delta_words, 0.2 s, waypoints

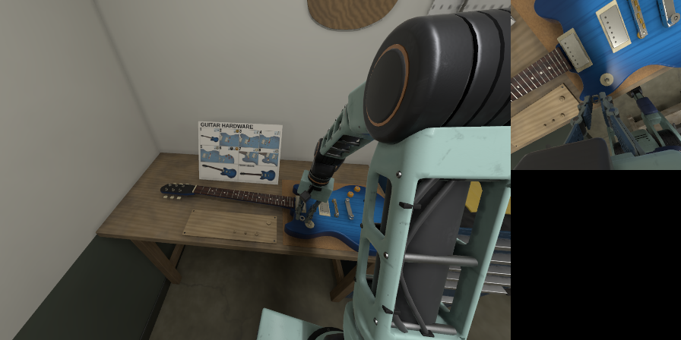R 177 571 382, -8 99 -6, 92 5 -40, 19. Base. Head 15 42. Camera 688, 0 67 74, 100 0 0

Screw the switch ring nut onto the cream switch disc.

R right 12 away 1 tipaway 2 ccw 5 tipright 2 close 4 B500500500
